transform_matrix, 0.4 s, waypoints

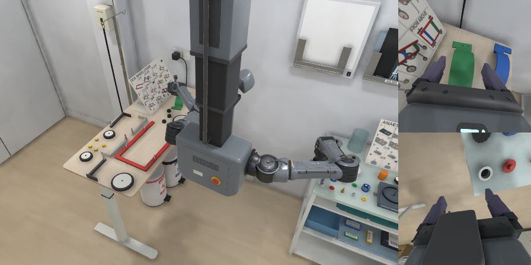R 436 -440 865, 0 0 -100, 0 -100 0, 94. L 692 645 984, 76 18 -63, 24 -97 0, 85. Base. Camera -884 -430 2228, 65 38 -66, 50 -87 -1
right matrix: 1.000 -0.001 0.000 0.436 -0.001 -1.000 0.001 -0.440 0.000 -0.001 -1.000 0.865; gripper: 0.094
left matrix: 0.609 0.237 0.757 0.692 0.149 -0.971 0.185 0.645 0.779 0.000 -0.627 0.984; gripper: 0.085
base: 0.000 0.000 0.000

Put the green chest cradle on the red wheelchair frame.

right matrix: 1.000 -0.001 0.000 0.436 -0.001 -1.000 0.000 -0.440 0.000 0.000 -1.000 0.865
left matrix: 0.604 0.248 0.757 0.699 0.154 -0.969 0.194 0.648 0.782 -0.001 -0.624 0.961
